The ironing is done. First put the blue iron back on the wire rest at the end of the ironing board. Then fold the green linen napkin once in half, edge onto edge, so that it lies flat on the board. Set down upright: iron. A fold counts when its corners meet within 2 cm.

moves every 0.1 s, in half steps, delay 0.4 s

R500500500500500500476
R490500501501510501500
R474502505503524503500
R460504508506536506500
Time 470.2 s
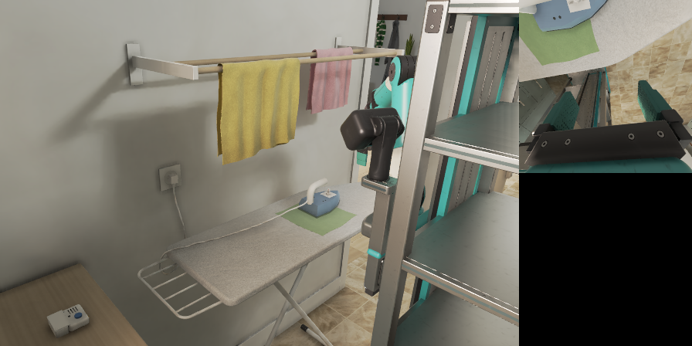C522 R606627605500600500574500567094e605534540

R452506511507546507500
R448506509507552507500
R446506511507552507500
R448504509508550509500
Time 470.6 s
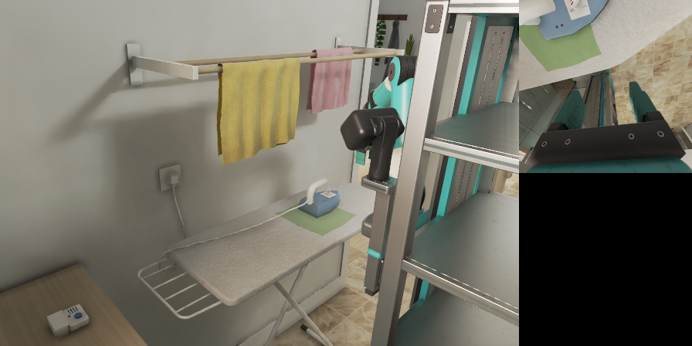C522 R602628606499600501581500559070e605534540

R448504509508550509500
R446504511507552510500
R448506512506552509500
R448506512507552507500
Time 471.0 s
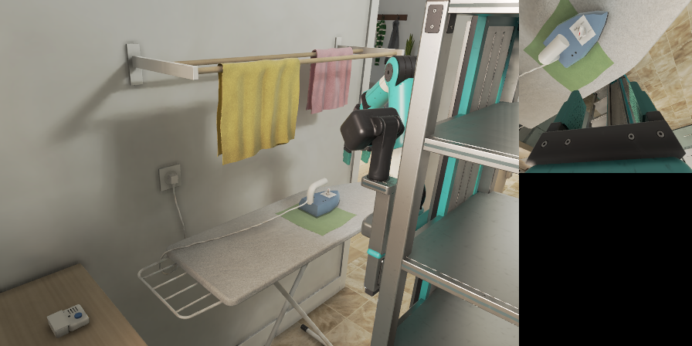C522 R593629607496600507595502530070e602534541

R448506512508552509500
R449504511508552509500
R449504511508552509500
R449508511507552507500
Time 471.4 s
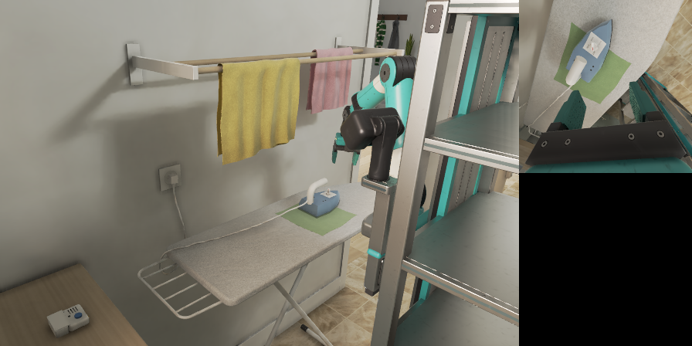C522 R582630610494599514600507494070e599534541

R450514512507550507500
R455530514507544507500
R466552514506532506500
R480560514503520503500
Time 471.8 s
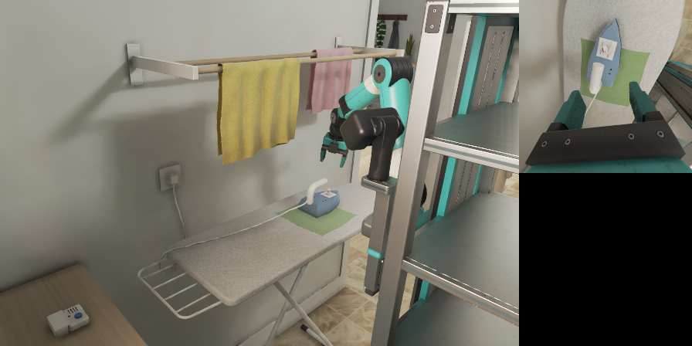C522 R570631612495597522588515455070e595535542

R490548510
R497528506501502501500
hold
R501502499
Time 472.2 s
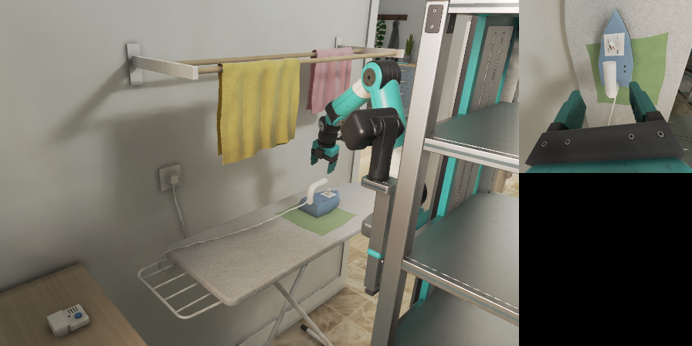C522 R562639615498596527571520433070e588538548

hold
hold
R500508500500502500500
R503520500500504500500
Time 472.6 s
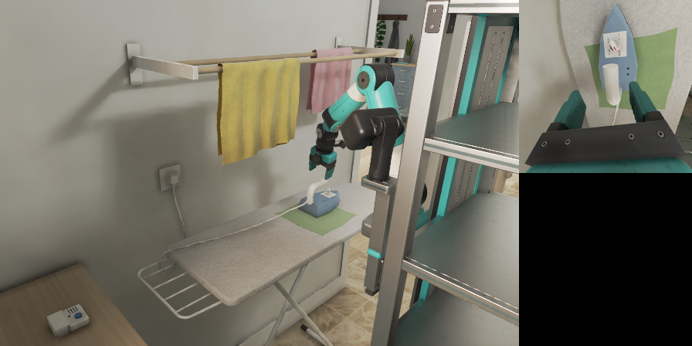C522 R561644616498596528570521432070e585541552

R506538500500508500500
R507550502500510500500
R504556504
R503552509500504500500
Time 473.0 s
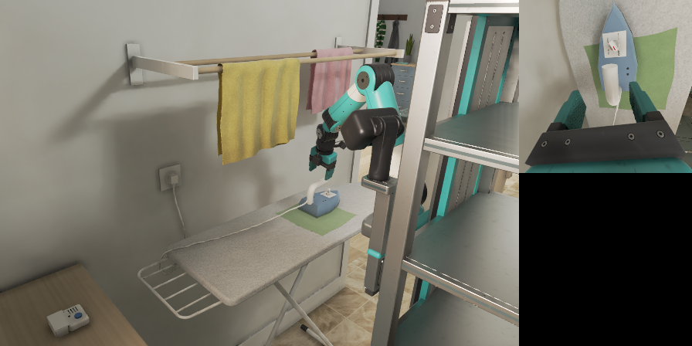C522 R561645616498596528569521431070e585541553

R501542510
R500534508
R500522506500500500500
hold
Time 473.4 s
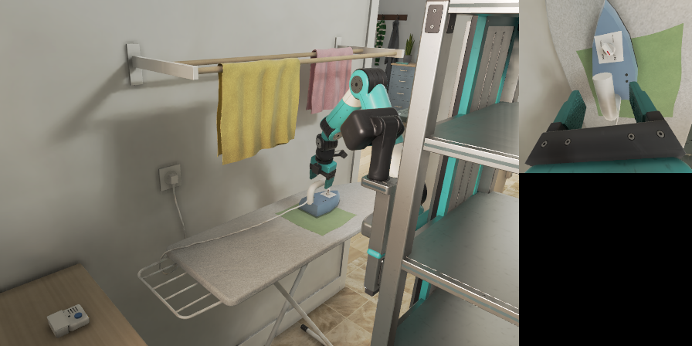C522 R562655616500596528566521428070e582545558

hold
R500498500500500500460
R500500500500500500460
R500500500500500500460
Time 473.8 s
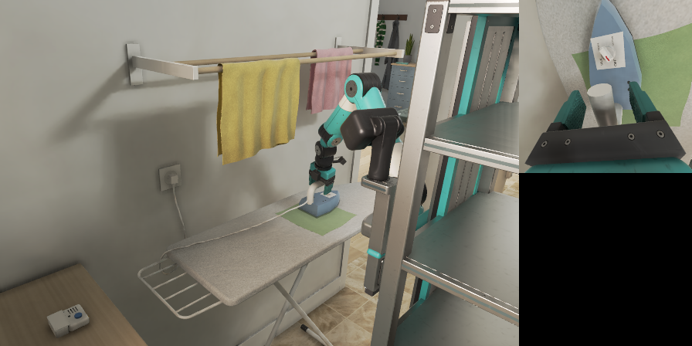C522 R562662618500596527565521427070e580549564

R500500500500500500460
R501500499500500500471
hold
hold
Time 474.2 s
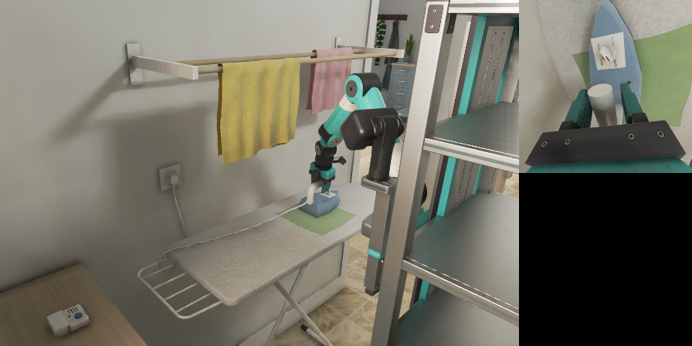C522 R562662618500596527565521427036e580549564

R500488497
R499470496
R489452480500492500500
R474442456503484500500
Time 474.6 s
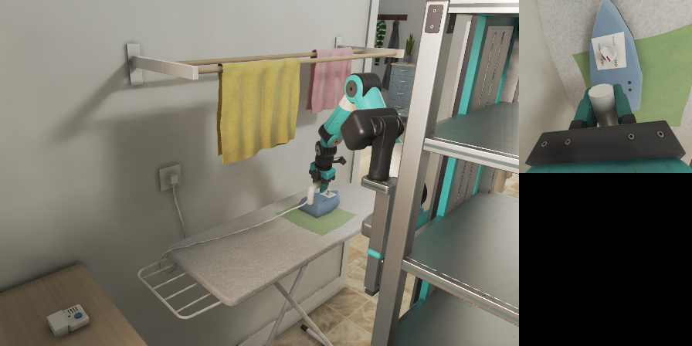C522 R562662618500596528565521427028e580549564

R460450424501476499500
R450468406500470500500
R448486397500466500500
R448494397500466500500
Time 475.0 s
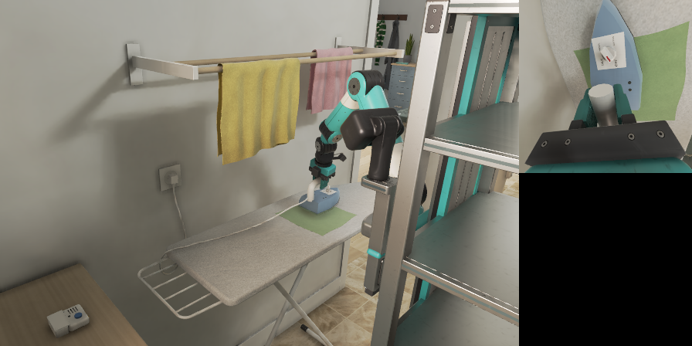C522 R561656615499596527567520429028e581547561

R448494397500466500500
R446492396500466500500
R449494399500468500500
R448494397500466500500
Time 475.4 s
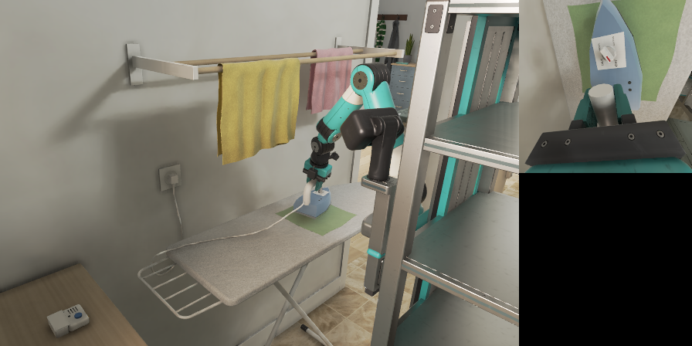C522 R551652596494596527581521445028e581540548

R445494397499466501500
R443492402499466501500
R439492403500464500500
R436492403500464500500
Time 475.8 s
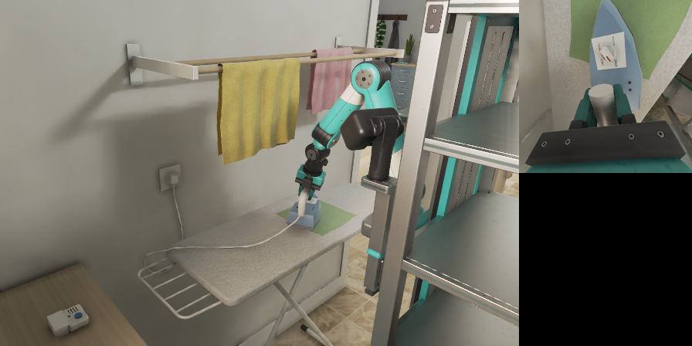C522 R541652575487596525592521466028e578537537

R433494406500464500500
R431494409500462500500
R429496413500460500500
R426494413500460500500
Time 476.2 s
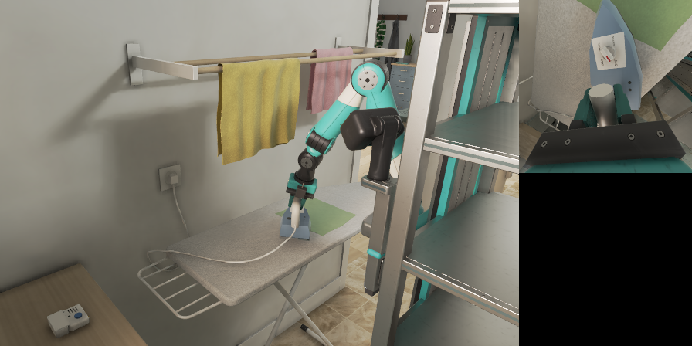C522 R529651555482596521597521490028e575536528

R425494417500462500500
R426494421500462500500
R423496421499460501500
R423494421499462501500
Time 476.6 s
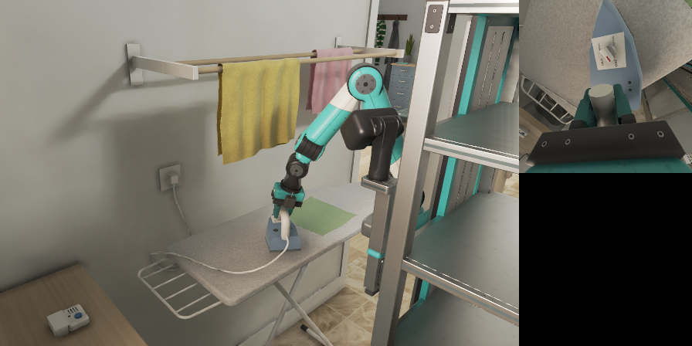C522 R514652536477596515596520517028e569538521

R423494424501464501500
R423494421501466501500
R425496420500470503500
R429496424499478501500
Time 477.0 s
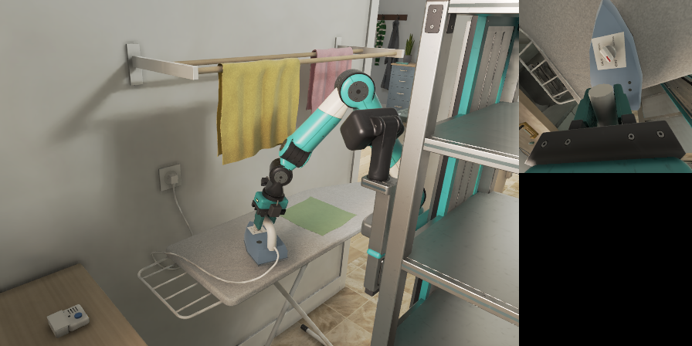C522 R501652521474596508589520540028e561542515

R433496426500484500500
R433498426501488501500
R437498427500492503500
R439498428
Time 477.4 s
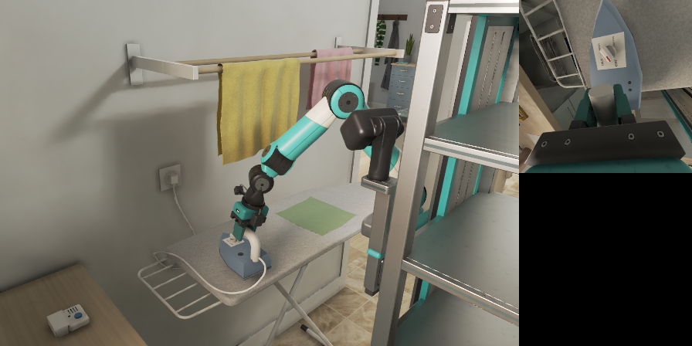C522 R483652503473596501576521562028e552548509

R434498433
R427500442
R420502469
R415502499
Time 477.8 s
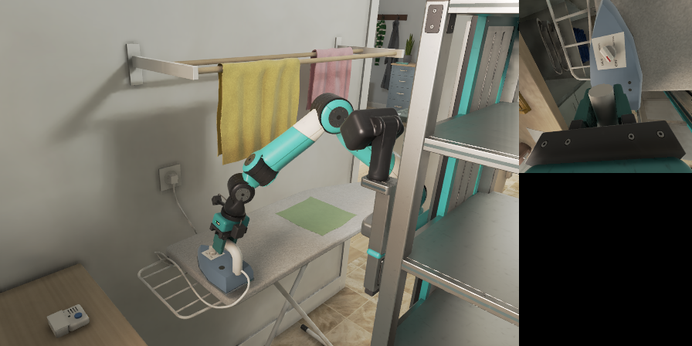C522 R472653489473596500571520567028e544556501

R416502529
R423502547
R437500550
R457498542
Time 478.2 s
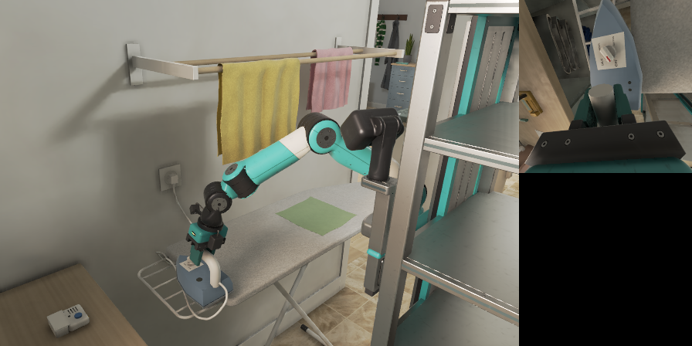C522 R455655478474596499571520567028e536567495

R474494522
R489494511501500501500
hold
hold
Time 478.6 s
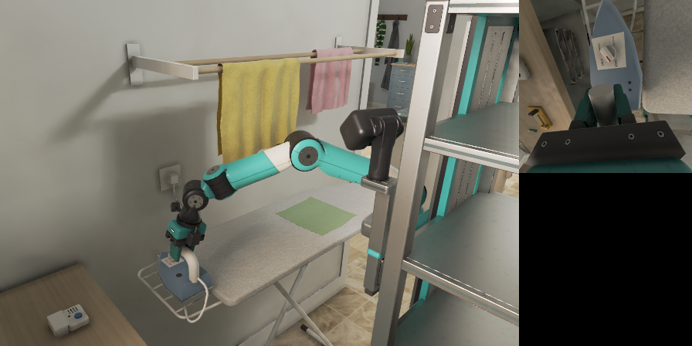C522 R442657485473596499571520567028e527581499

R503492500
R518490504501494501500
R538488510501488501500
R568486521500482500500
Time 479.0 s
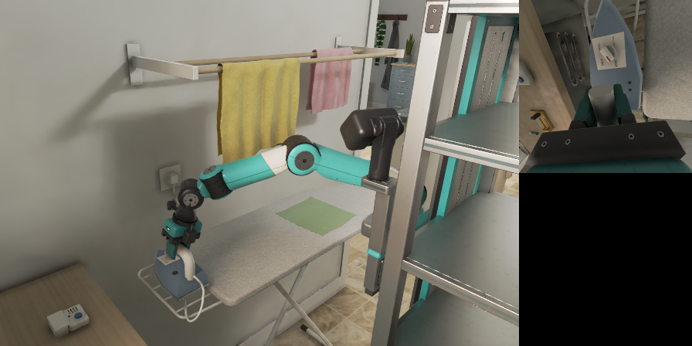C522 R438657488473596499571520567028e525585500

R592484525500476500500
R607482530501470499500
R611480528501468499500
R613482530501468499500
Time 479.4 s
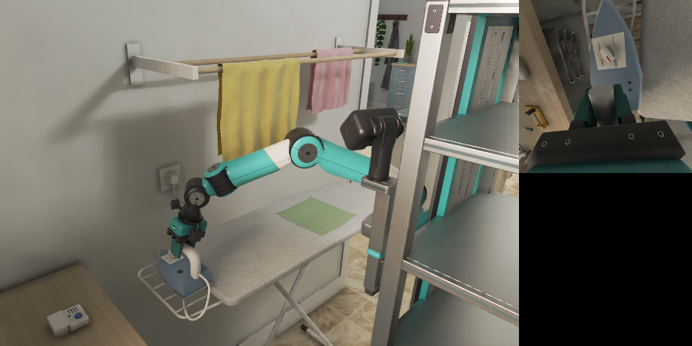C522 R442657489472596498568521570028e527580501

R611482531501470499500
R611482531501470499500
R607482530500470497500
R592486525500474497500
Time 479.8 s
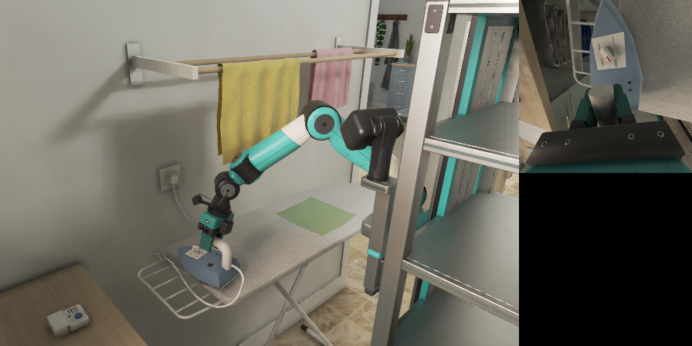C522 R464655496473596492550521584028e538562507

R556490518500484497500
R493494498500502500500
R434498484500518500500
R399504473501526501500
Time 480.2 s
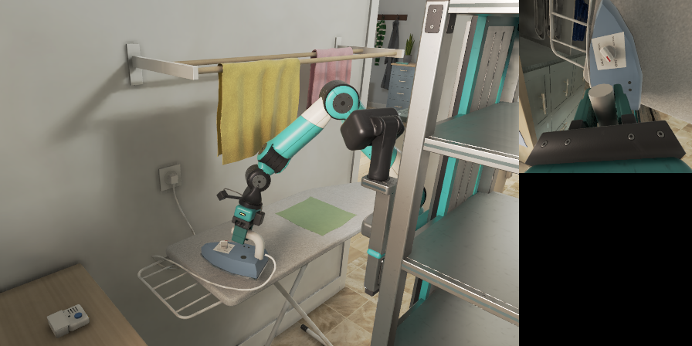C522 R486653502476596487531521593028e550549512

R399504473500528503500
R399502473500528503500
R397502475500528503500
R396502473500530503500
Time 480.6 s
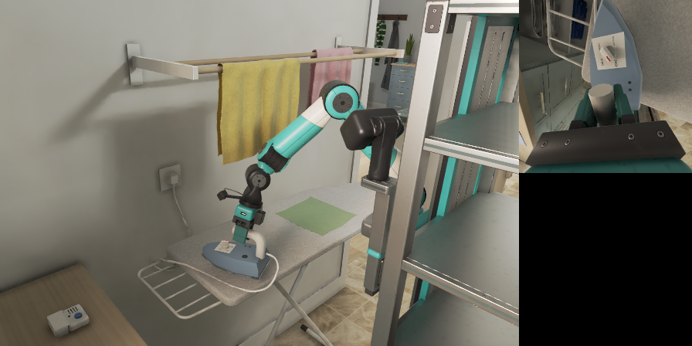C522 R482653501476596488535520591028e551549513

R400502475500528503500
R401502473500528503500
R407504476500526503500
R427500479500520503500
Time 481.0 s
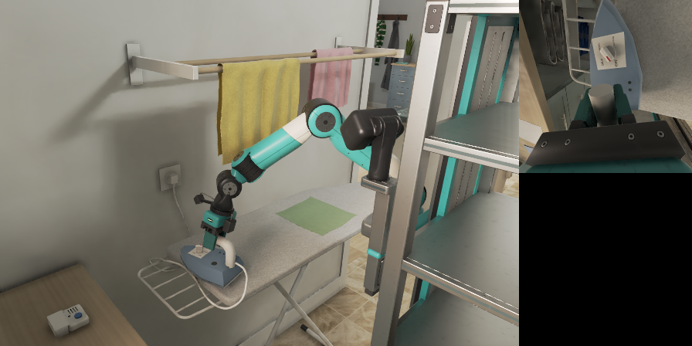C522 R461655496474596493553520582028e539560508

R446496488501514504500
R472494494
R490492496500502503500
hold
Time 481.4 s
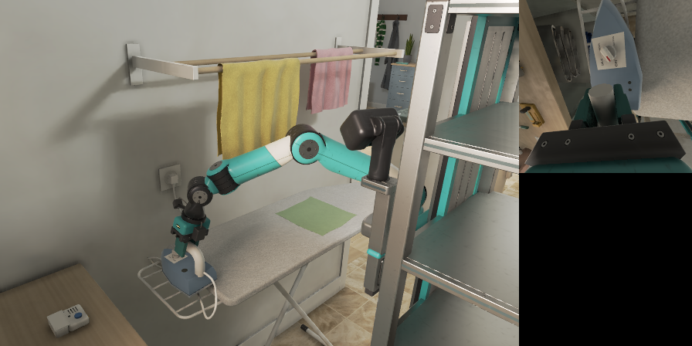C522 R442657490474597498568520571028e528577503

hold
hold
hold
R492502489501502501500
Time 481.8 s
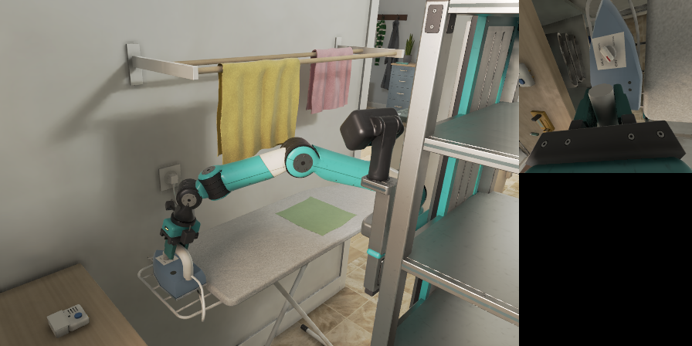C522 R437658489473596499571521568028e524586501

R481510477501504501500
R472522466501506501500
R471524467500508503500
R481526474
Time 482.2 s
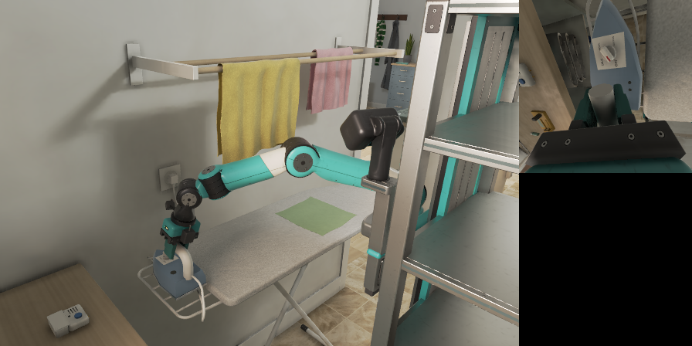C522 R437658489473596499571521567028e524586501

R490520490
R504508507
R514498517501498501500
R521494524503496500500
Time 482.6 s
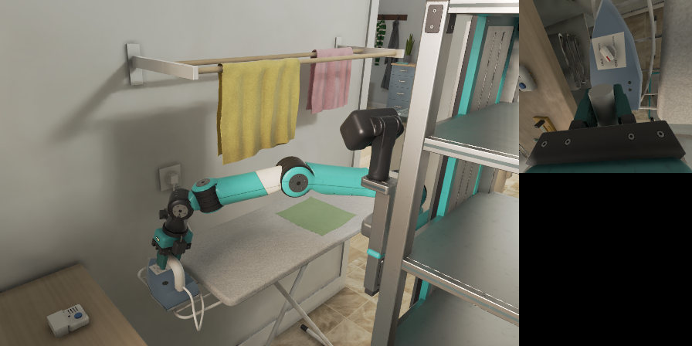C522 R432663482473596500574520564028e521599497

R522494526503494500500
R519496523
R517496520503496500500
R511498511
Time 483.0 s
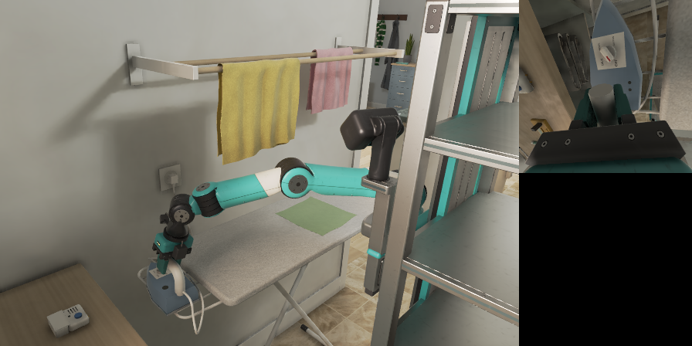C522 R433666484472596500573521565028e521600497

hold
hold
hold
hold
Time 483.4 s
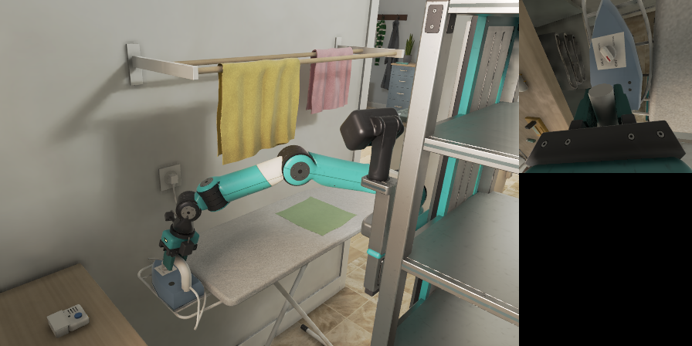C522 R436666488472596499571522567028e522592500

R496504496499498501540
R496504496499498501540
R497504497499500501536
R500502500500500500500
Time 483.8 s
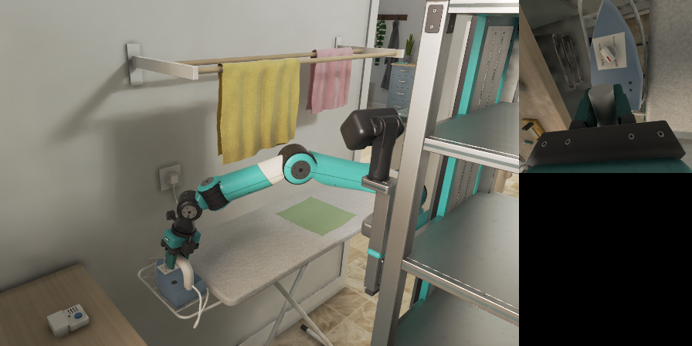C522 R437666489473596500572520567028e523591500

R503498500
R506482500
R511462500
R523440500
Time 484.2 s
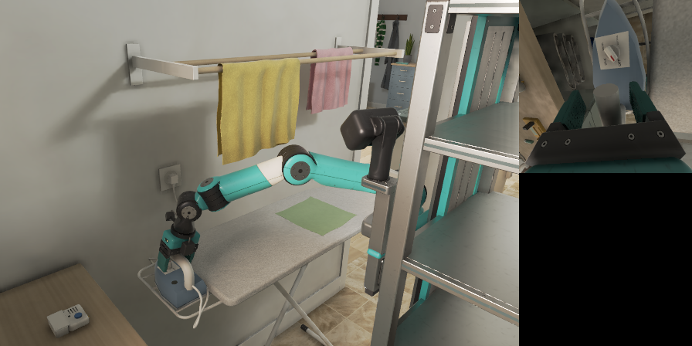C522 R436667488472596499571521567070e522592500

R538430502
R565442509500500497500
R592468517
R609490523500500494500
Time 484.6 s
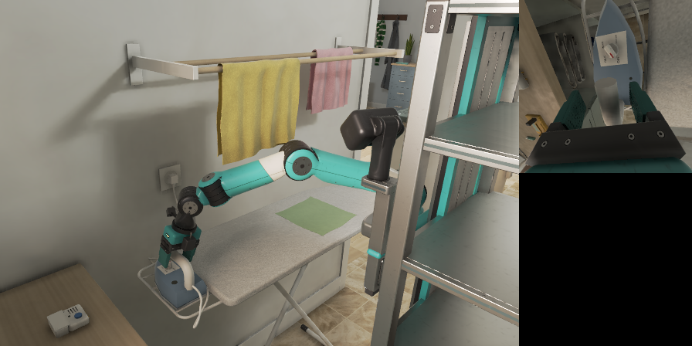C522 R438662488473596499571521567070e523588500

R610502527500500494500
R606508537500498492500
R603508545500498492500
R598510558500500492500
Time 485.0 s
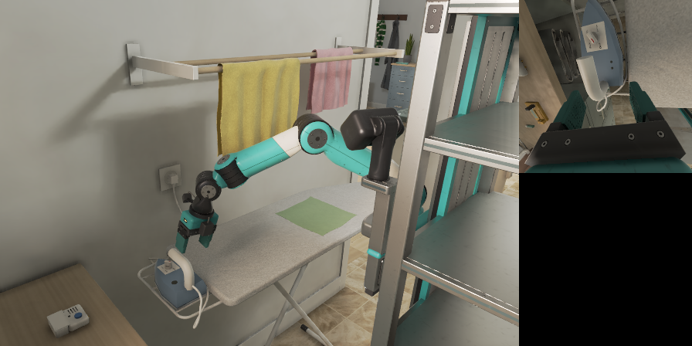C522 R453652491473596499571520567070e532570502

R594510565500500492500
R591512571500500492500
R590510569500498492500
R588512571502498493500
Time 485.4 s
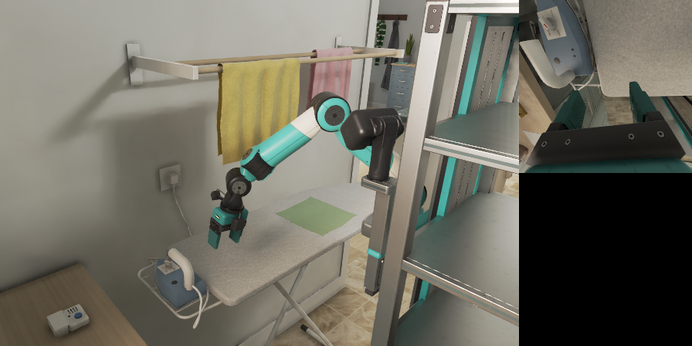C522 R474653499478598499572517568070e543556506

R588510571502500493500
R588512571500500492500
R587510569500500492500
R591512571500498492500
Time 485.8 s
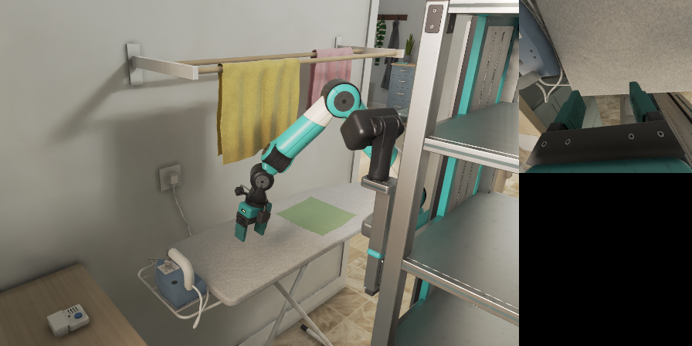C522 R491655512482598499572513568070e552548513

R587512569500498494500
R588514573502500493500
R588514573502500493500
R585516570502500493500
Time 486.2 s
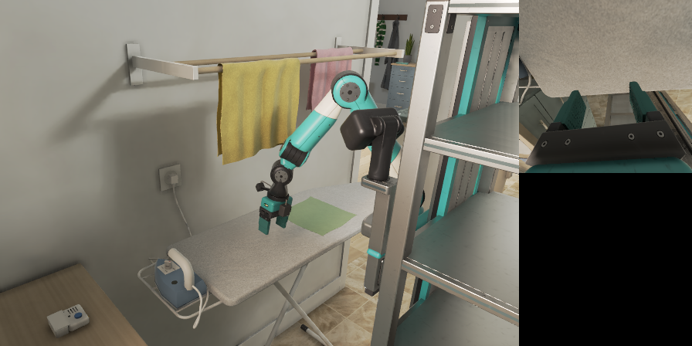C522 R511658528488599499572509569070e559543521

R584518572500500492500
R584518572500500492500
R587520575502500493500
R581520572502500493500
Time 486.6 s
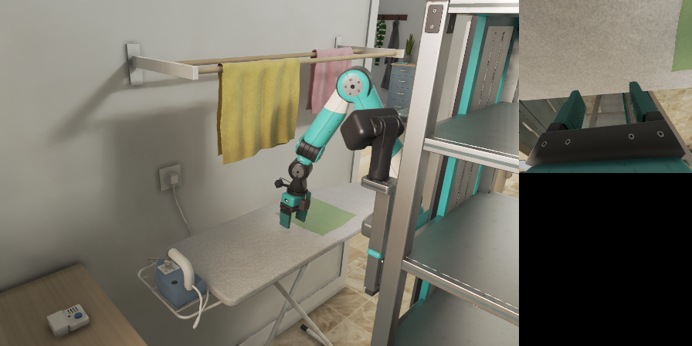C522 R529661543492600500572506569070e565541530

R571520565500498494500
R557516550500498494500
R539510534
R520506517
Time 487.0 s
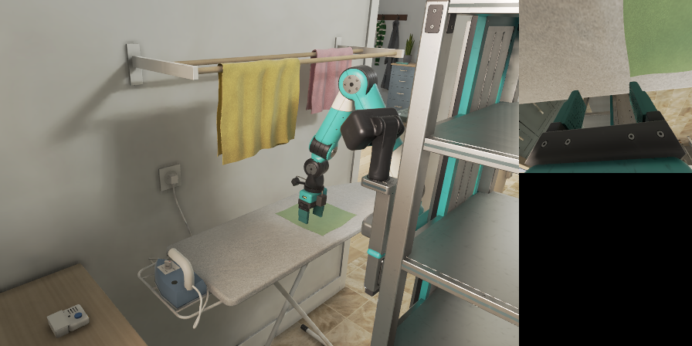C522 R545664557496600500572503569070e570541541

R507502507
hold
hold
hold
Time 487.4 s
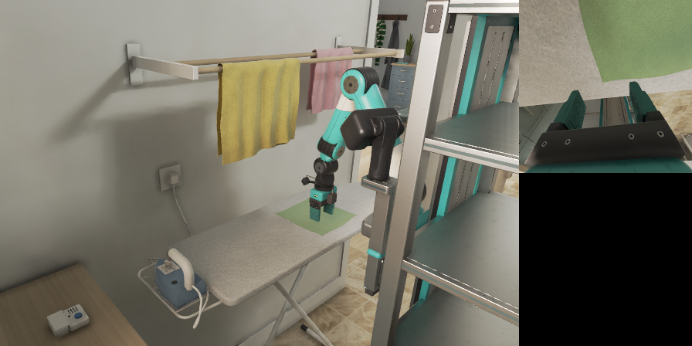C522 R557668568500600500571500570070e573543549

R500512500500500500475
R500528500
R501548499
R503558497500498500500
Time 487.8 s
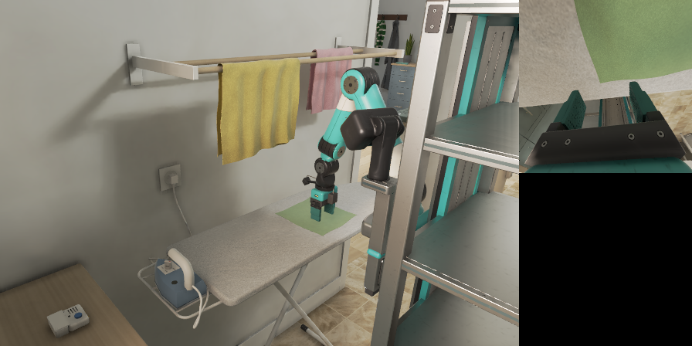C522 R557668568500600500571500570070e574544550

R503560497
R501556499
R501542499
R500526500
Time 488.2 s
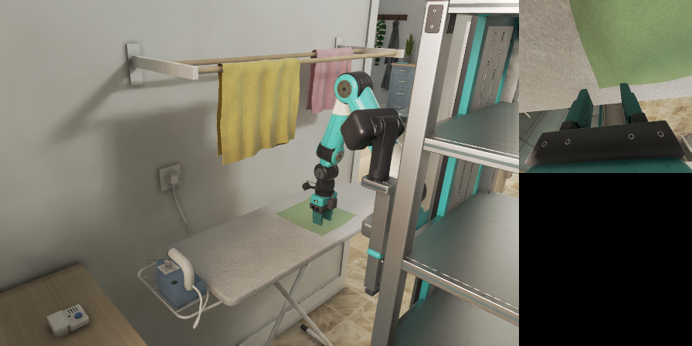C522 R557673568500600500571500570045e570547554

R500512500
R500510500
hold
hold
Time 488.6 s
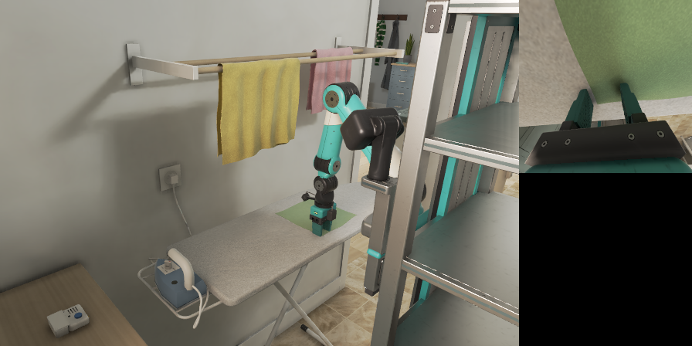C522 R558685568500600500571500571045e563557562

R508510509499500501460
R518510516499500501460
R522510520499500501460
R514510514497498503490
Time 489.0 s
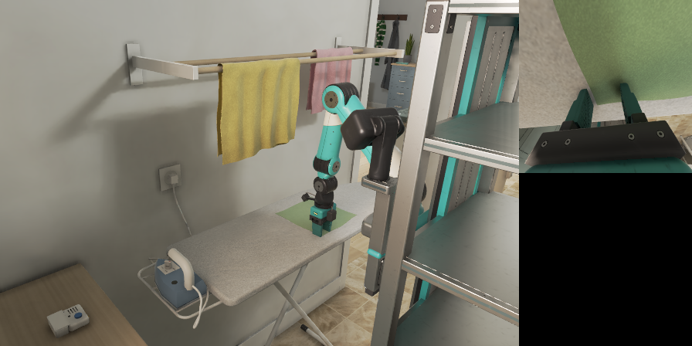C522 R558685568501600501571499571045e562557562

R507510507499500501495
R507506507500500500500
R507494507
R508474506
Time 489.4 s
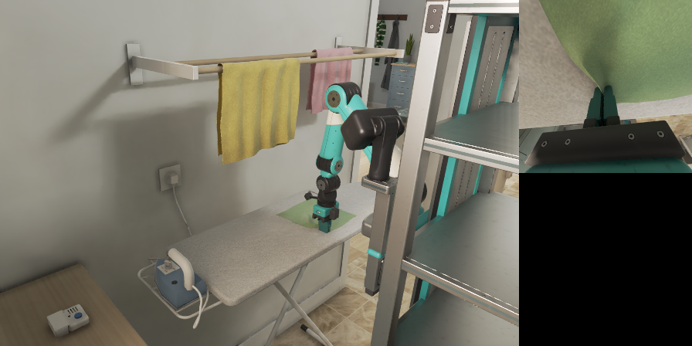C522 R561685571501600501571499571002e565557564

R515452513
R521438519
R529438527
R538440533
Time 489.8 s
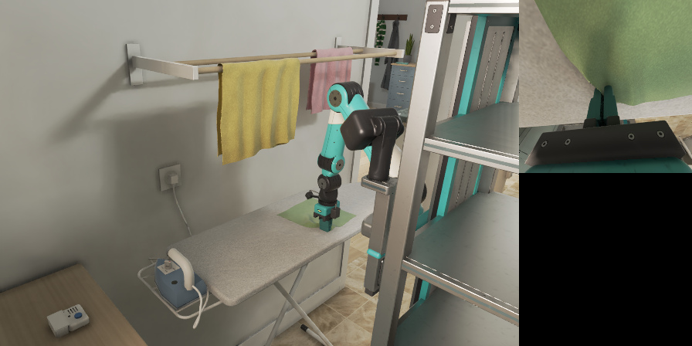C522 R562684573500600500570500571002e567557565

R546450539
R553460543
R557482547
R557502550
